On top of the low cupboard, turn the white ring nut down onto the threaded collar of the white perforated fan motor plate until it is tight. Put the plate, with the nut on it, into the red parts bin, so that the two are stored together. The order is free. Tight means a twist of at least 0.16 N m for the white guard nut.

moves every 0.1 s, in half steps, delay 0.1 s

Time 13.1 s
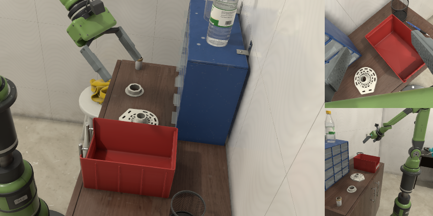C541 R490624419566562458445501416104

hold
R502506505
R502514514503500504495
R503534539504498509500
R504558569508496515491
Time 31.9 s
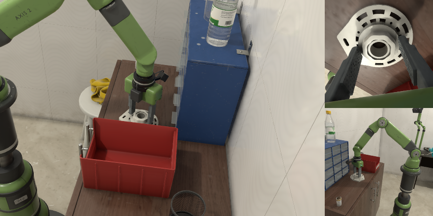C541 R502694452500600501593501463061

R500500500500378500500
R500500500500380500500
R500500500500380500500
R500500500500378500500
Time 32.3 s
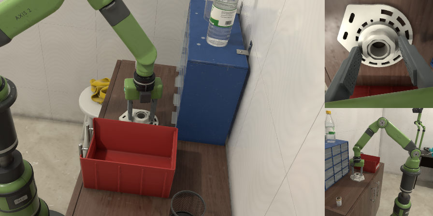C541 R502694452499600500596501529061

R500500500500376500500
R498500499500378500500
R498498499500378500500
R500498500500378500500
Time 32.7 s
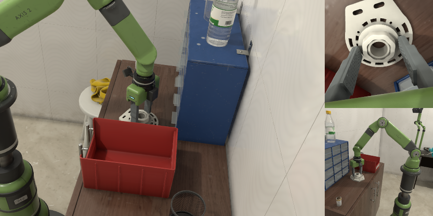C541 R502694452500600500538500593061

R500500500500378500500
R500500500499380502500
R500502500499378502500
R500500500500378500500
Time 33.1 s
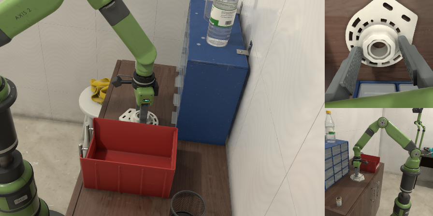C541 R502694452499600499470501596061

R500502500500378500500
R501500498500378500500
R501500498500384500500
R500500500500404500500
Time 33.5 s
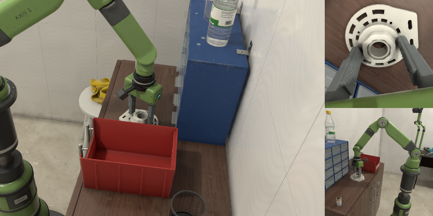C541 R502694452500600499412501547061

R500500500500430500500
R500500500500462500500
R500500500
hold
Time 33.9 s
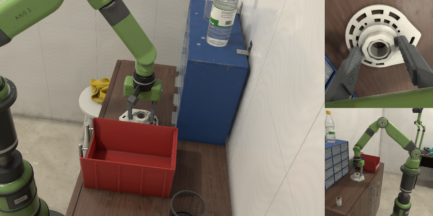C541 R502694452500600499400500507061

hold
R500500500500500500472
hold
hold
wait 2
